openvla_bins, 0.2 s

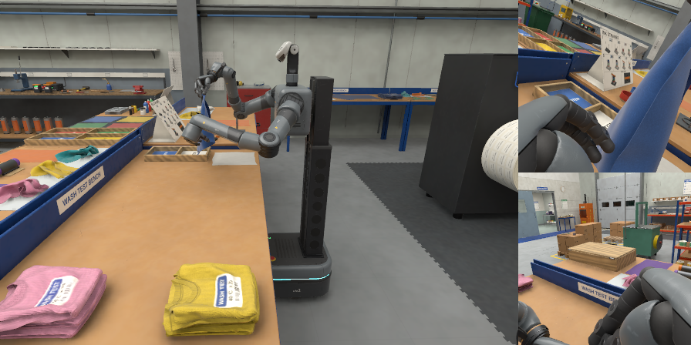R -289 -412 1661, 13 92 -37, -91 -4 -42, 0, tips 12 45 123, 23 46 123, 6 55 127, -13 48 121. L -285 -171 1638, 49 22 84, 81 24 -54, 34, tips 17 -22 123, 26 -72 125, 6 -72 125, -15 -72 121. Base. Camera 606, 1 -94 -35

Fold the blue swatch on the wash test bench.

128 128 128 128 128 128 0 128 128 128 128 128 128 128 128 128 128 128 128 133 127 136 127 128 129 90 128 128 128 128 128 128 128 128 128 128 128 128 128 128 128
